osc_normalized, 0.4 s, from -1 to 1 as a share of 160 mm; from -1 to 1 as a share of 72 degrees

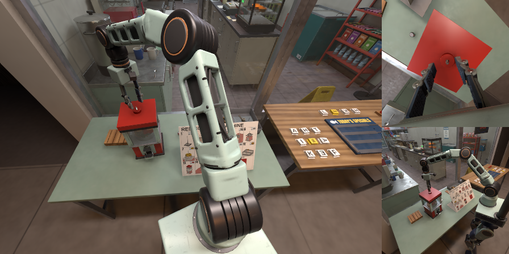R 604 131 377, 0 0 -100, -56 83 0, 49. Base. Camera -9 105 823, 60 -26 -75, -40 -92 0

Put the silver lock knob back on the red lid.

[-0.022, -0.469, 0.050, 0.002, 0.001, 0.145, 0.36, 0.000, 0.000, 0.000]
